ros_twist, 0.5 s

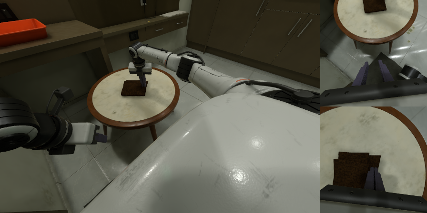R 636 -442 496, 13 -16 -98, -77 -64 0, 3. L 411 -35 599, 25 -26 -93, -72 -69 0, 38. Camera 123 -57 978, 45 -48 -75, -73 -68 0

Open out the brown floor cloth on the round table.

right_twist: {linear: {x: 0.012, y: 0.009, z: 0.000}, angular: {x: 0.00, y: 0.00, z: 0.00}}
right_gripper: {position: 0.000}
left_twist: {linear: {x: 0.000, y: 0.000, z: 0.000}, angular: {x: 0.00, y: 0.00, z: 0.00}}
left_gripper: {position: 0.038}
